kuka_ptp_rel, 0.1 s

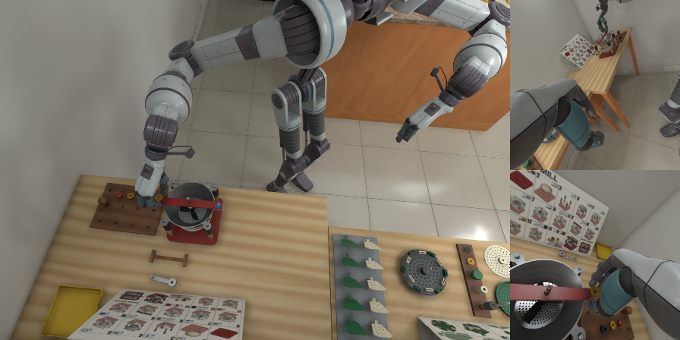R joints -45 22 78 121 44 -76 33, 41 -810 187, -2 0 -100, 33 -94 -1, 21, tips 20 37 153, 34 79 154, 9 78 154. L joints 76 52 -75 133 85 -60 -15, 413 24 226, -2 -2 -100, 2 100 -2, 23, tips 21 -28 153, 22 -88 154, 9 -54 93. Torso joints 545. Base. Camera 552 -855 1113, -36 34 -87, 64 77 3

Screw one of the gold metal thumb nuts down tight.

R: PTP_REL {A1 -1.81, A2 0.44, A3 0.57, A4 -2.21, A5 7.64, A6 2.81, A7 -10.98}
R: GRIP(24.1)
L: PTP_REL {A1 -0.01, A2 0.10, A3 0.02, A4 0.15, A5 -0.04, A6 0.03, A7 0.05}
L: GRIP(23.3)
